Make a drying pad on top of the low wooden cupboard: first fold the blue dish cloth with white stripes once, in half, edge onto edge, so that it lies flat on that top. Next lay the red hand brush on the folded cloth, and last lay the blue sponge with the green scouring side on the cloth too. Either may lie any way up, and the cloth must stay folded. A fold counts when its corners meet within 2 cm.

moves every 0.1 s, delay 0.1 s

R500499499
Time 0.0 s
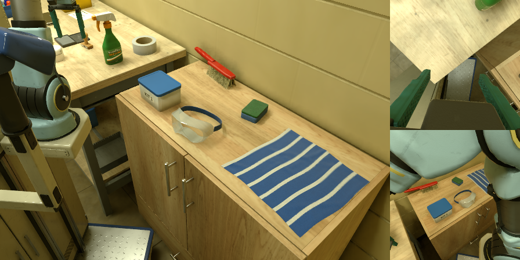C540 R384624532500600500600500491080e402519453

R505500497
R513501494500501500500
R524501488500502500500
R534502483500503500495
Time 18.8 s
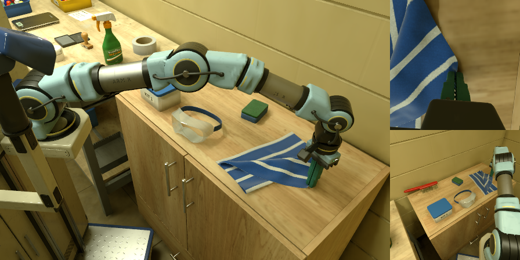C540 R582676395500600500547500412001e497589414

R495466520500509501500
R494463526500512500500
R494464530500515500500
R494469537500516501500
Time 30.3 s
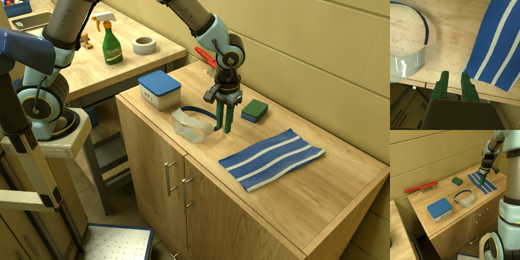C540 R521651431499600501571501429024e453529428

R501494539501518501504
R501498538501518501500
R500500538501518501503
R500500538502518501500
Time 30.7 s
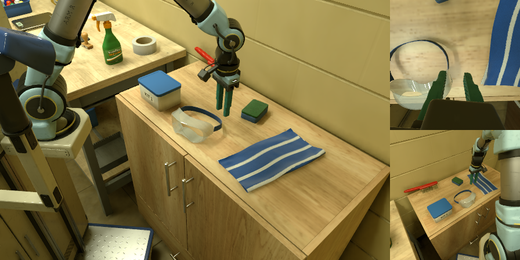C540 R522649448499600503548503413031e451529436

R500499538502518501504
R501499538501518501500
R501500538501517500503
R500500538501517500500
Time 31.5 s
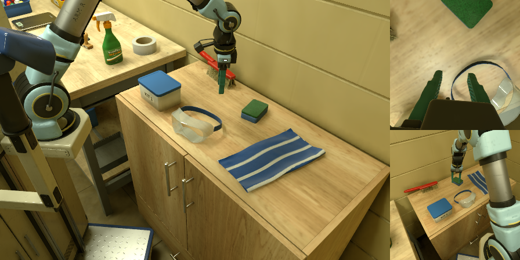C540 R523649481499600507496507400045e451534453

R500499538501518501503
R500500538501518501500
R501499537502517501504
R501499538502517500500
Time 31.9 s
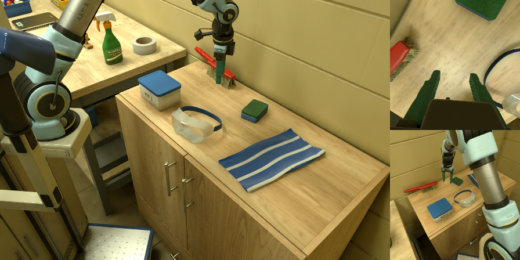C540 R523649498500600508469508405052e451538463

R501499537501518500503
R500500538501518501500
R501499538502518501504
R501499538501518500500
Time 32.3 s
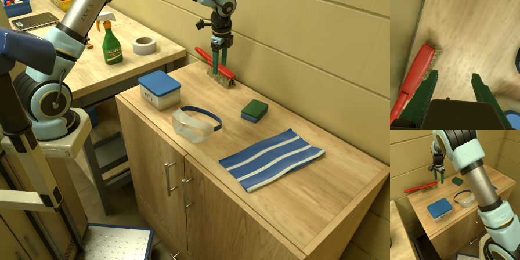C540 R523649515501599510445509417059e450543472

R501499538501518500503
R501499537501517501500
R501499537502517501503
R500500535502516500500
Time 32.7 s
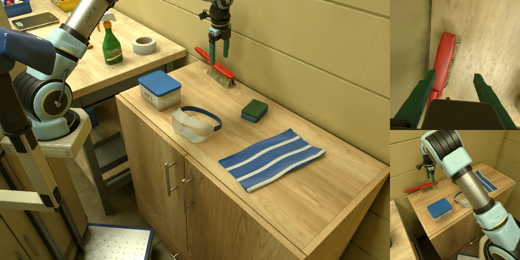C540 R524649531503599511425509435065e449551482

R500502531501514500500
R500505524500508500500
R501506517
R500503508501500500500
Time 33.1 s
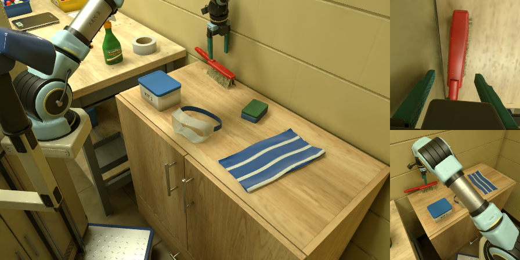C540 R524651544505599511415510448065e449559489

R500501502
hold
hold
hold
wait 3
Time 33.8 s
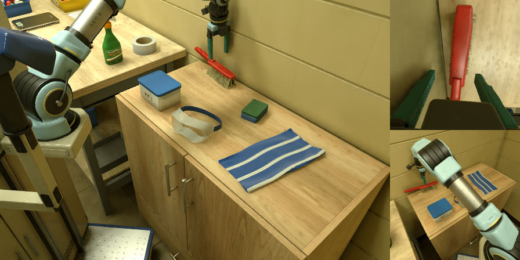C540 R525652545505599512415510448065e450560490

hold
R499504499499500499500
R498511500497500498500
R497520501496500497500
R497526502496500497503
R497526501
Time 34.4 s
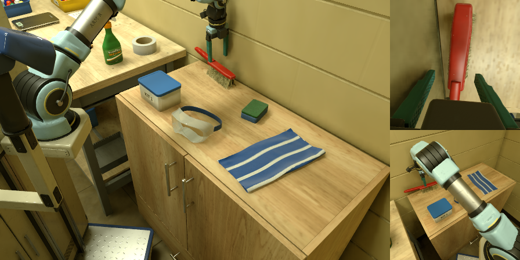C540 R524656545507599508415510448065e449562493

R499522500499500499485
R500517499
R500512499
R500506499
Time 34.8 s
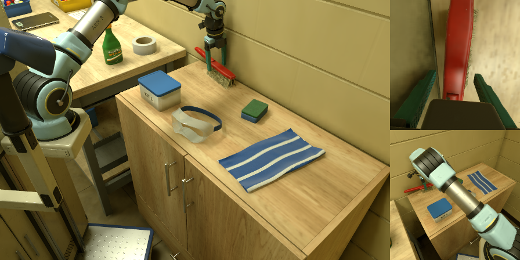C540 R523667546509599506416510447058e449567496

hold
hold
R499498499500500500460
R499499499500500500460
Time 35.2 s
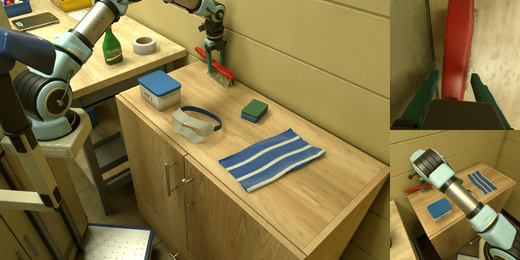C540 R523668546509599506416510447052e449568496

R500499500500500500460
R500499500500500500460
hold
hold
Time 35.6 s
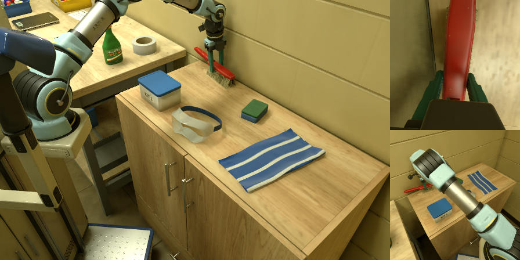C540 R523668546509599505416510447036e449568496

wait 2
R500490498
R501480496
R502467492500499500500
R504459487500498500500
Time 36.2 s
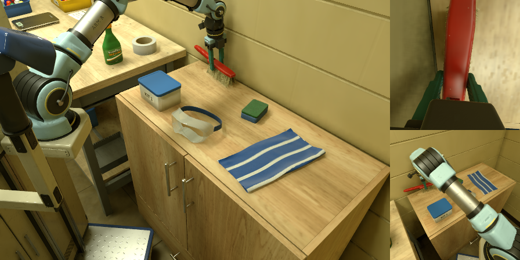C540 R524665545509599506416510447036e449566495

R508458476500494500500
R512465465500490500500
R514478455499486500500
R516489450499483500500
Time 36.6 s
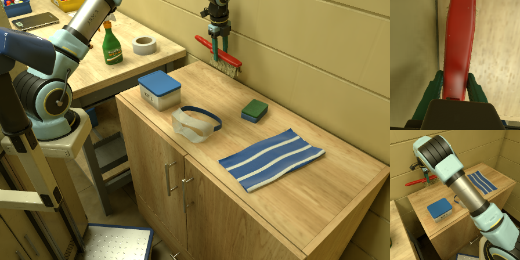C540 R527649536508599506421511440036e448555487

R517496449499482501500
R518497448499482501500
R517498449499482500500
R517499448499483500500
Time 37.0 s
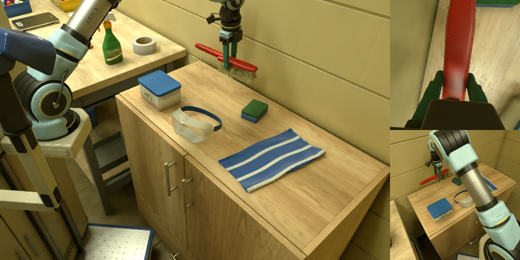C540 R534646514506600507439509421036e454549475

R516498448499483500500
R516498449500482500500
R517498449500482500500
R518499448499482500500
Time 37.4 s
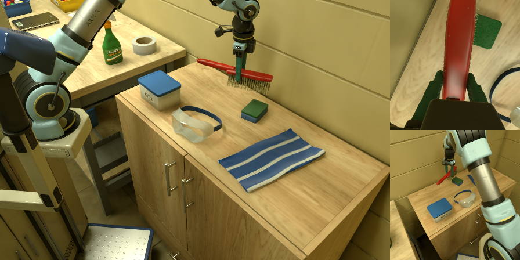C540 R542646491504600507463508408036e460545462

R517499448499482500500
R516498449499483500500
R517498448499483500500
R517499449499482500500
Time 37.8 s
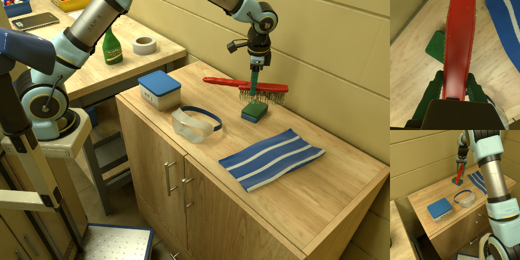C540 R549646469501600507489507401036e467545450

R517499448500482500500
R517498449500482500500
R517498448499482499500
R517499449499483499500
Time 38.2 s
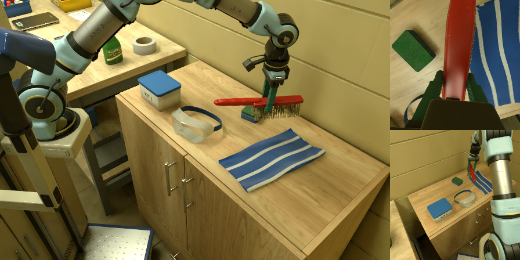C540 R557646446499600507516507402036e474549438

R516504449499483500500
R515511452499485500500
R512525463500489500500
R508536475500494500500
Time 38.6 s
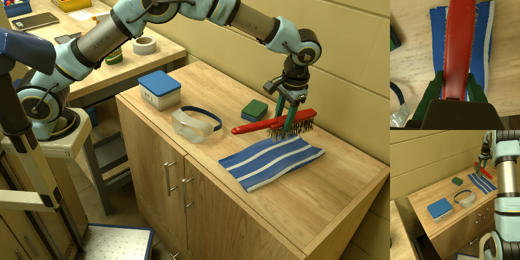C540 R564649424497600505540505409036e481555426

R504535486e512519497
R502527493
R501519498500500499500
R500513499
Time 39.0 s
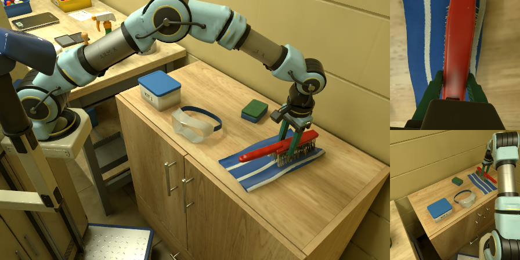C540 R567664417497600505545506411036e486564423

R499506500
hold
hold
hold
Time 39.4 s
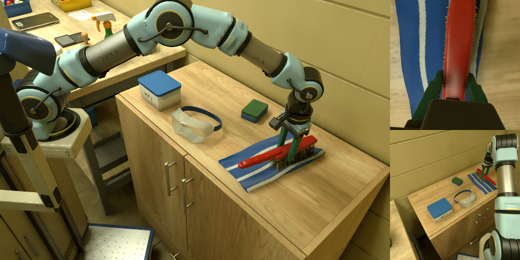C540 R567668417497600505545505411036e487565423

hold
hold
R499498501
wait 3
R499500500502499501500
R499501500503499502519
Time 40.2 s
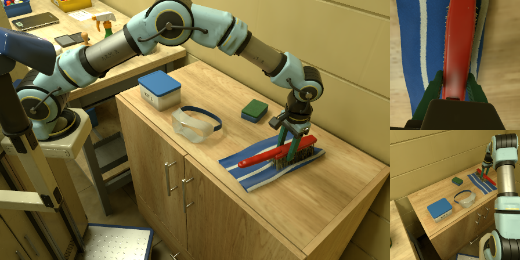C540 R567668417497600505545505411036e487565423

R499501499502500501500
hold
R499499500
R500497500
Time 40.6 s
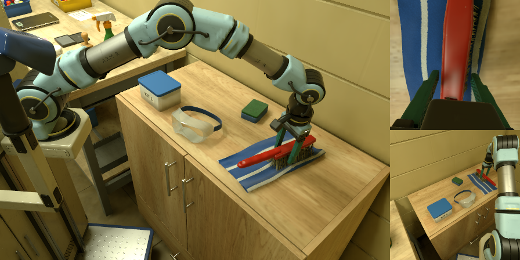C540 R566668417496600508546509412055e488566422

R500491500
R499482500
R498470503
R498462508500500500503
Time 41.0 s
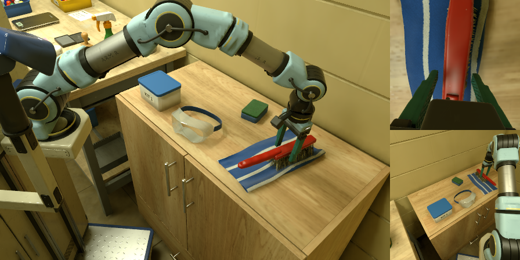C540 R567665417496600508546509412055e487565422

R495465522500497500500
R491474535499493499508
R489486545499490499500
R489495549498489499505
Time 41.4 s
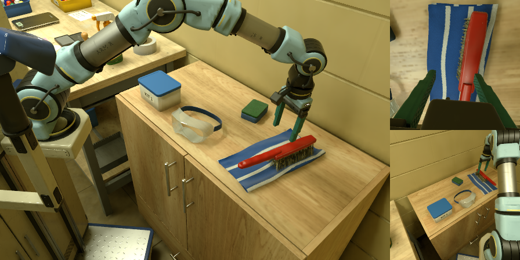C540 R565651426496600507550508414064e482557426

R489500551498488499500
R489499551498488498505
R489499550498488498500
R488499551499488499505
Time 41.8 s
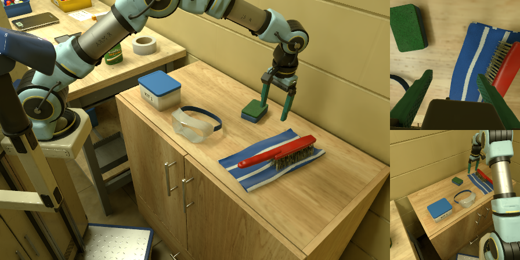C540 R560650448497600503565504424074e478553437

R489503550499488499500
R490508547498489498500
R491518538499492499500
R493527526500496500500
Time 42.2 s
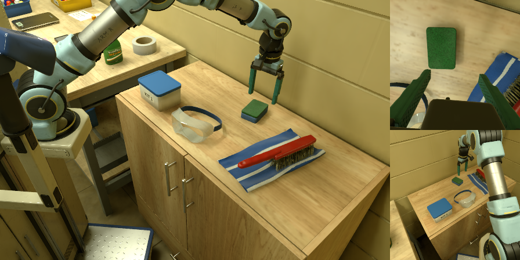C540 R556652470499600500577501436079e475554448

R497526514500498500500
R498518508
R499508503
hold
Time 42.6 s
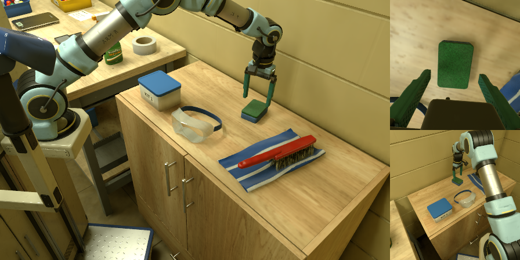C540 R554662477499600500580501440079e477559452

hold
hold
hold
hold
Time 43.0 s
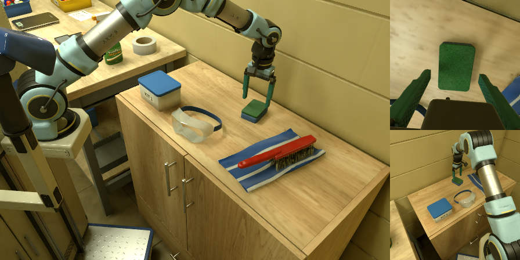C540 R554663478499600500580501440079e477559453

R500499498
hold
hold
hold
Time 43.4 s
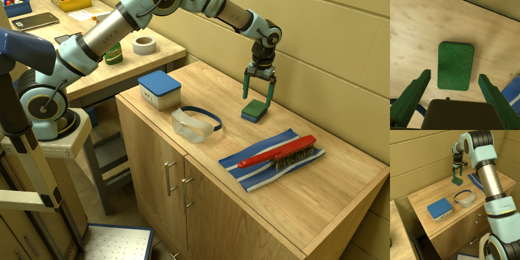C540 R554663477499600500580501440079e477559452

R499506500
R498515499
R498522499
R499524499
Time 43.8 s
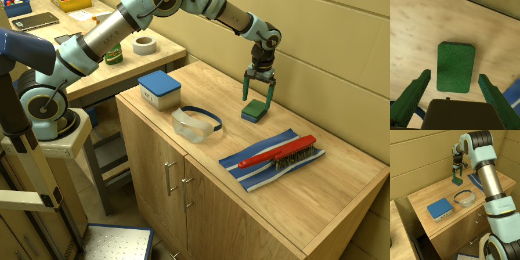C540 R554666477499600500580501440079e478560453

R499521500
R499515500
R499507500
hold
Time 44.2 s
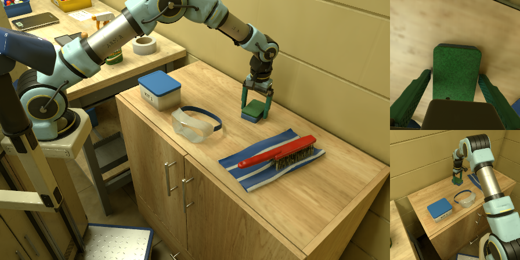C540 R554675477499600500580501440079e481564453

hold
R500499499500500499467
hold
hold
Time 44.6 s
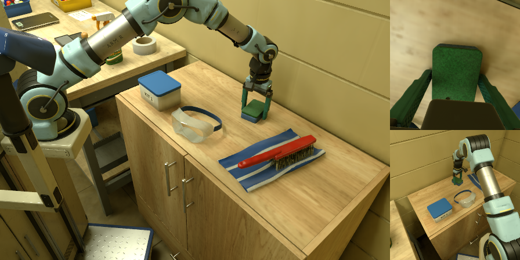C540 R554676477500600500580500440071e481564454

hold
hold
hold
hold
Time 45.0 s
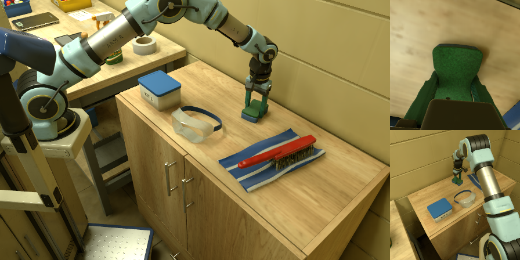C540 R554676477500600500580500440048e481564454

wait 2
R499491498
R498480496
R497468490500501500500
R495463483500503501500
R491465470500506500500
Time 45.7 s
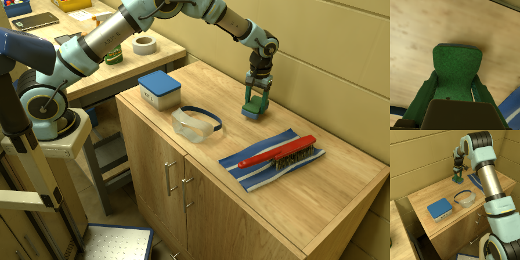C540 R553668475500600500579500439053e478559452

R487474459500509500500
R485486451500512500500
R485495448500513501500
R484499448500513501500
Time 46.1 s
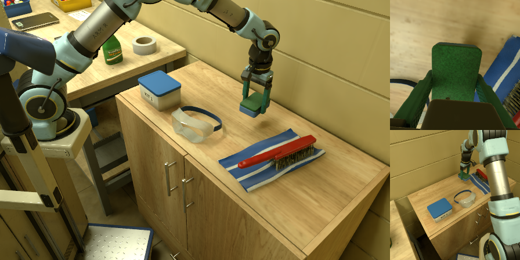C540 R548657459500600500571500429063e472548443

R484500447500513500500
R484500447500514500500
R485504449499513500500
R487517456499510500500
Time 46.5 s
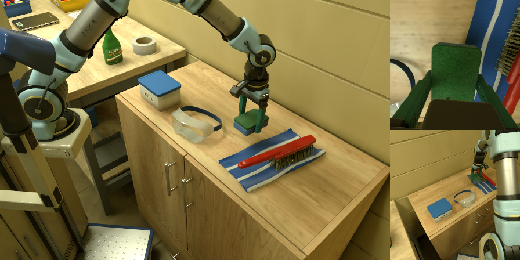C540 R542657436500600501555501417062e468541434

R490528467500506501500
R494531480500503501500
R497527490
R498520496
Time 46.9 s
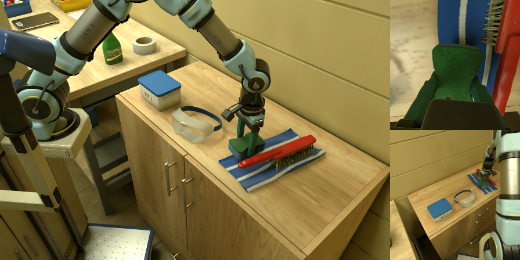C540 R537668421499600500546501411048e471544428

R499514498
R499507500
hold
hold
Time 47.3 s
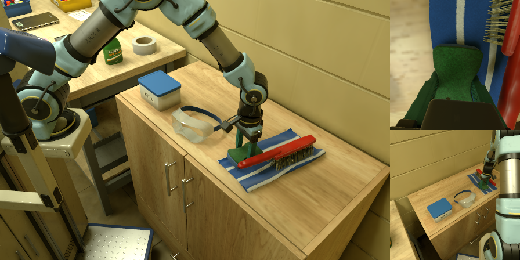C540 R537675420499600500546500411048e474547427

R500499500
R500499500500500500520
R499499501
R498498502
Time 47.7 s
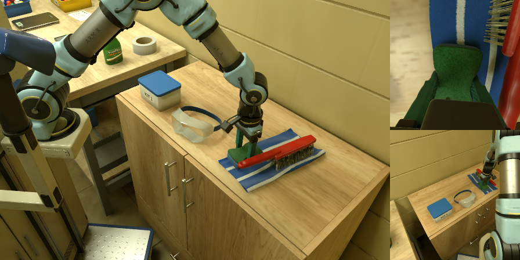C540 R537675420499600500546500411049e474547428

R498493502
R499485501
R499474501
R499466501
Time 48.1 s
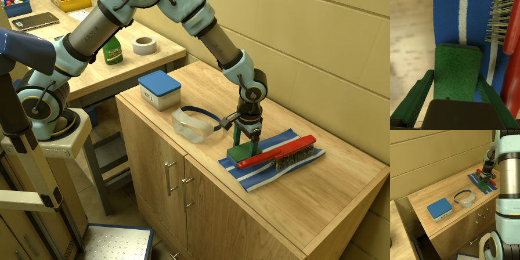C540 R537672421499600500546500411068e472545428

R495460502
R490456503500500500507
R483457504
R477461506500500500510
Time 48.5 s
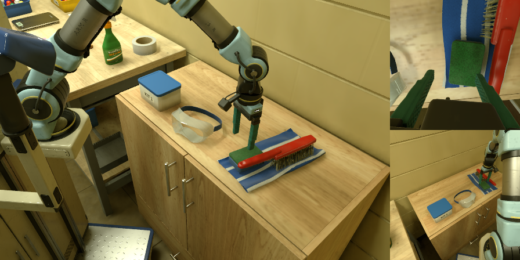C540 R535655422500600500546500411068e463537428

R475467507
R477473505
R483480504
R489487503
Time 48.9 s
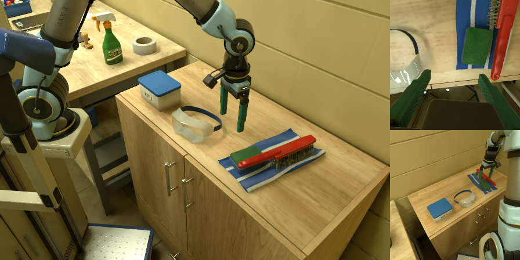C540 R525640424500600500546500411078e449527428

R495493501
R498498500
hold
hold
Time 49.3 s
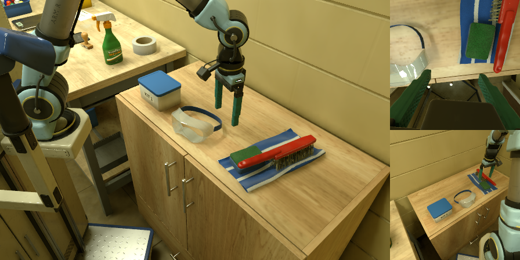C540 R522637425500600500546500411078e445525428

hold
hold
hold
hold
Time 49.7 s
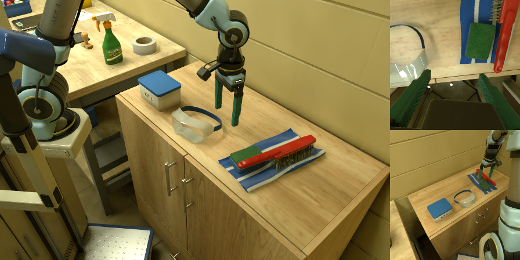C540 R522637425500600500546500411078e446525428

hold
hold
